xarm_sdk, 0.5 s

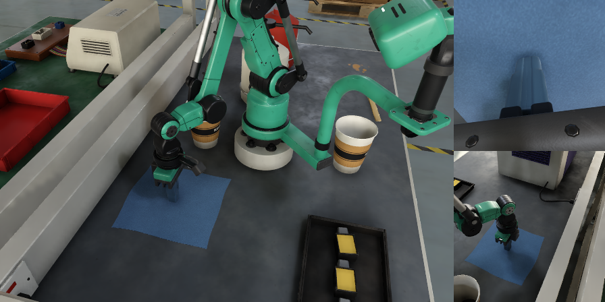R 260 44 17, 0 0 -100, 72 69 0, 0. Camera 442 575 587, -39 -67 -63, -86 50 1
arm.set_servo_cartesian([260.2, 43.7, 16.7, 180.0, 0.0, 133.6])
arm.set_gripper_position(0)

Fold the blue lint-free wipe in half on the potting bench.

arm.set_servo_cartesian([260.6, 44.3, 18.7, 179.9, 0.0, 133.7])
arm.set_gripper_position(447)
